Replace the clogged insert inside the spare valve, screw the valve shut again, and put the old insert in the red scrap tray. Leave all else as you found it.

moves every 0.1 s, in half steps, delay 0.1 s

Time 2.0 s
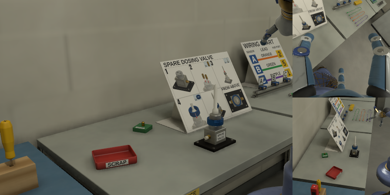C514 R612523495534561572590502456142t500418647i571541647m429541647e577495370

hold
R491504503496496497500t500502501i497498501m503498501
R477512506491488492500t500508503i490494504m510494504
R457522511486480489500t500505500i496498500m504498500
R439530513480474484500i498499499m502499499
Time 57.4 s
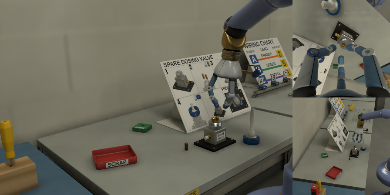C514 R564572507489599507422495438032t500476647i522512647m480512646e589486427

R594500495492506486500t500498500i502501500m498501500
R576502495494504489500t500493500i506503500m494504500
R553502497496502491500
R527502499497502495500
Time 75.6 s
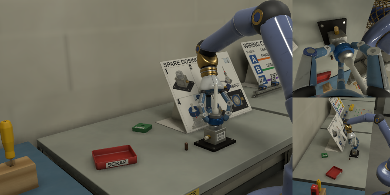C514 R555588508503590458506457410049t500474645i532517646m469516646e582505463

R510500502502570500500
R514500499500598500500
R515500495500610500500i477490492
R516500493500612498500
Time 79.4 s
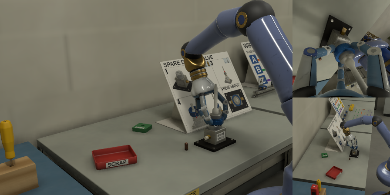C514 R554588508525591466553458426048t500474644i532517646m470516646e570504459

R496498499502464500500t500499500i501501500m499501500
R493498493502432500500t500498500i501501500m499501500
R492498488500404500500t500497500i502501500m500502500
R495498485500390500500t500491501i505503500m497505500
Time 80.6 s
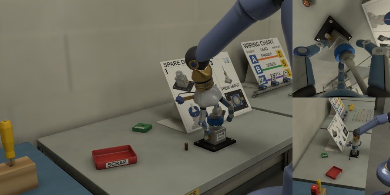C514 R554588503524590535549457576084t500451647i544525647m457525647e582487427

R513500496498412500500
R510500500498420500500
R509500504500426502500
R509498504500430502500
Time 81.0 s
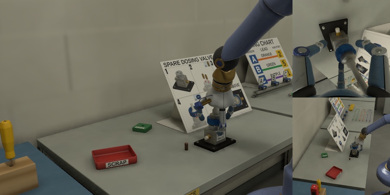C514 R555588502496591542490458590083t500451647i543525647m457525647e588485416

R509498506500428500500
R509500508500424500500
R507500507500420502500
R504498509500414502500
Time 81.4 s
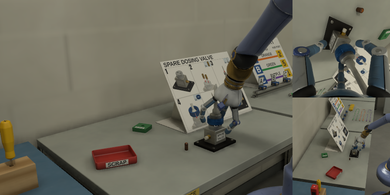C514 R557588503476591534446458573083t500451647i543525647m457525647e590485417

R504498513500404500500
R503498515500392500500e505518584
R501500516500388502500
R501500516500388502500
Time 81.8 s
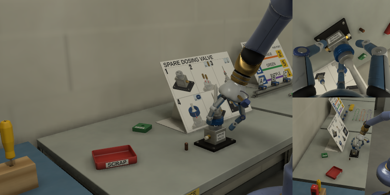C514 R558588505460591510411459520083t500451647i543525647m457525647e590487430

R495500515500388502500
R494500513500388500500
R492500513500390500500
R488500510500390500500
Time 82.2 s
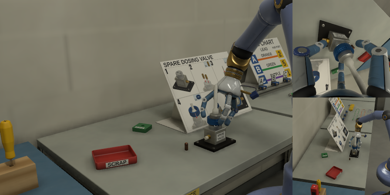C514 R558588507466591476426458448083t500451647i543525647m457525647e590495450

R484502507500390500500
R485502503500398500500t500504500i496498500m504498500
R487500502500420500500t500510500i491495500m509495500
R492500501500446500500t500512500i490494500m510494500
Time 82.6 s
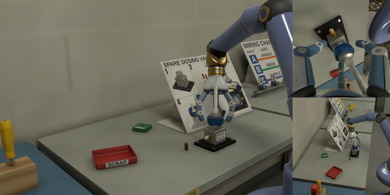C514 R556588508494591458486458410082t500451647i542525647m457524647e585503462

R496500499500474500500t500512500i490494500m510494500
R500500500t500512500i489494500m511494500
Rt500512500i493496500m511494500
Rt500506500i498499499m502499499
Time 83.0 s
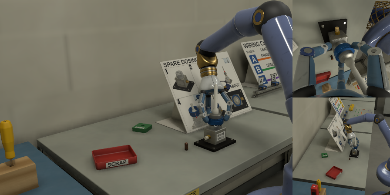C514 R555588508504591458509458410057t500466647i533519647m468518647e583505464

Rt500502498i492495497m508496497
Rt500506496i483491494m516492494
R500502500500508500500t500512494i477487491m523488491
R504502501500526500500
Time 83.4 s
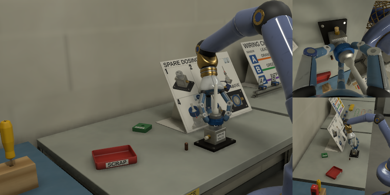C514 R555588508504591458509458410051t500472645i532518647m469517647e583505464

R508500501500550500500t500510496
R510500500502580500500i477490492m521489492
R513500496502602500500
R515500495500610500500
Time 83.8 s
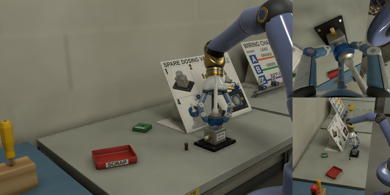C514 R556588508489591459476458412049t500473645i532516646m470516646e586502461

R514500492500612498500
R512500488500612498500
R509500485500612500500
R507500485500612500500
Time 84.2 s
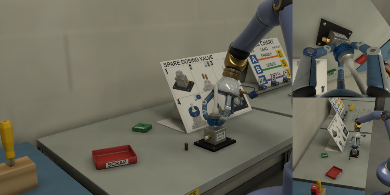C514 R557588507463591480420458457049t500473645i531516646m469516646e591494448

R503500482500612498500
R501500482498612498500
R499502484498608498500
R497502485500594498500t500509497i478491492m523491492
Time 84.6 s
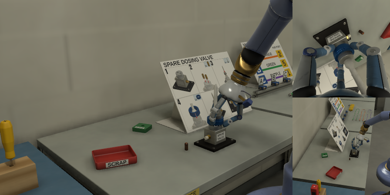C514 R558588505460591514414458530049t500473645i531516646m468516646e590486428

R496500487500586500500
R496502489498580500500
R494502491498574500500t500507497
R492500490500572498500
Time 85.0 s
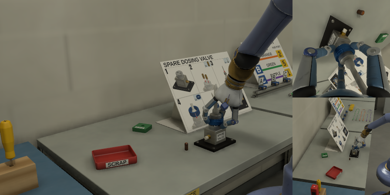C514 R557588504477591535450458576048t500475644i531517646m469518646e590485417

R491500492500570498500i477491492
R491500494500574500500
R491500496500578500500
R490500498500588500500t500506498m523488491
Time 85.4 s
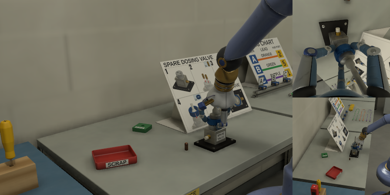C514 R555588503498591542495458590048t500475644i531517646m469518647e588485417

R487500502500600500500
R487500504500608498500i476492492
R489498506500612498500
R490498510502612500500m523490491
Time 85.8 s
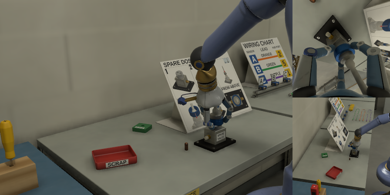C514 R554588504526591533556458572048t500475645i532517646m469517646e581488429

R492500511502610500500i475493491e460538578
R494500513500612500500t500508497
R498498514500610500500
R500498514500610500500m523492491
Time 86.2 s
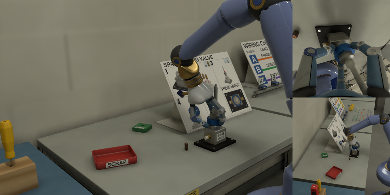C514 R553588505542591503590458507048t500474645i532516646m469516646e572495446

R503498515500610500500
R504498513500600500500t500507497e502530545
R504498509500578498500e510520532
R503498505500550500500i475494491
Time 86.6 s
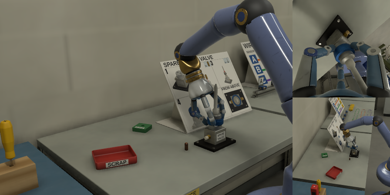C514 R553589507532591472568458440048t500475645i532517646m469516646e569503457

R502498502500524500500m524492491
hold
hold
R498496502502498500500t500505498i481493494m519493494
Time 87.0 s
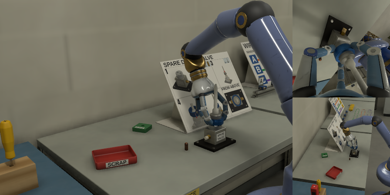C514 R554589508525590465552457426048t500475645i532517646m469516646e570505460

R498496502502494500500t500502499i492498498m508497498
R496496499500482500500t500499500i501500500m499500500
R496496497500462500500t500499500i501501500m499501500
R493496493502430500500t500498500i501500500m499501500
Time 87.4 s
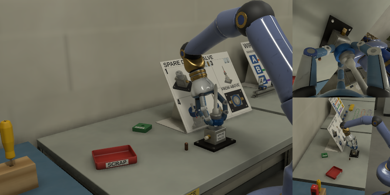C514 R553588508527590467556457429050t500474645i533518647m468516646e570504459

R492498488502402500500t500498500i501501500m499502500
R495500485500390500500t500493501i503502500m497504500
R497500485500388500500t500485501i508506500m491507500
R501498484500390500500t500481502i511507500m489508500e532458437
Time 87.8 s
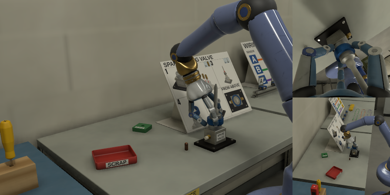C514 R552588506541591489588458477056t500471645i535519647m466518646e569499451

R503498484500390500500t500484501i508505500m492505500e543458432
R507498485500390500500i503502500m497502500
R509498485500390500500i499500500
R512500488500390500500
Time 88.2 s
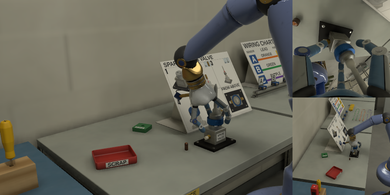C514 R553588504536590523576457549083t500452647i544525647m457524647e577490436

R514500492498392502500
R513500494498400502500
R513500498500412502500
R510500500500420500500
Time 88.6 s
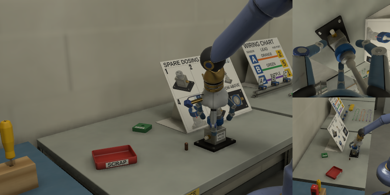C514 R555588503509591541518458589083t500451646i543525647m457524647e586485420

R510498502500426500500
R509498504500430500500
R509500504498430500500
R507500505498426500500
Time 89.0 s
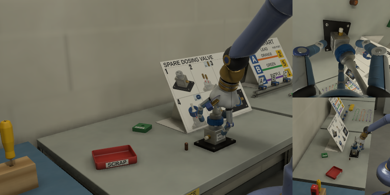C514 R556588503486591540468458585083t500451646i543525647m457524647e589484415

R506498509500422502500
R506498509500416502500
R504498511500404502500
R503500515500392502500
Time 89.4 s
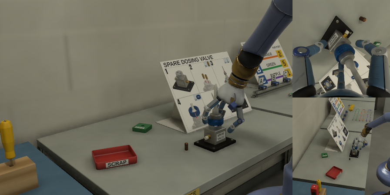C514 R558588504467591525427458554083t500451646i543525647m457524647e590485421

R501500516500388502500e508526593
R499500516500388502500e509532595
R497500516500390502500
R493500515500390500500
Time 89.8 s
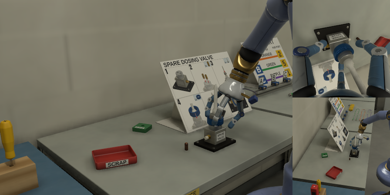C514 R558588506459591493411458484083t500451646i543525647m457524647e591490440

R490500512500390500500
R488500510500390500500
R488502508500390500500
R487500506500396500500t500504500i497498500m504498500
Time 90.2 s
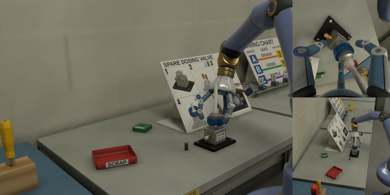C514 R557588508478591464451458423083t500451646i543525647m457524647e589499457

R487500502500418500500t500510500i492495500m508496500
R490500498500444500500t500512500i490494500m511494500
R496500499500472500500t500512500i490494500m511494500
R498500500500492500500t500512500i489494500m511494500
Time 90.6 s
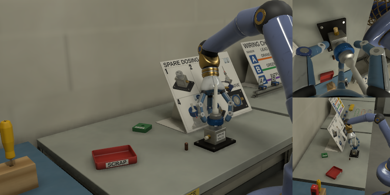C514 R555588508503591458505458410068t500459647i537521647m463521647e584505464

R500500500t500512500i489494500m511494500
Rt500509500i498499499m501499499
Rt500502499i492496497m507496497
R500502500t500505497i484491494m516492494
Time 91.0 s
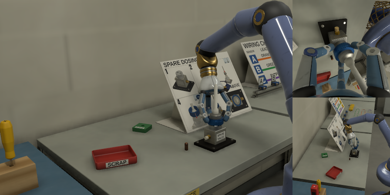C514 R555588508504591458509458410052t500472647i533518648m468517648e583505464

R500502500500506500500t500511494i476487490m524487490
R504502501500524500500i477488491m523488491
R506500501502546500500
R510500500502576500500t500509496i477490492
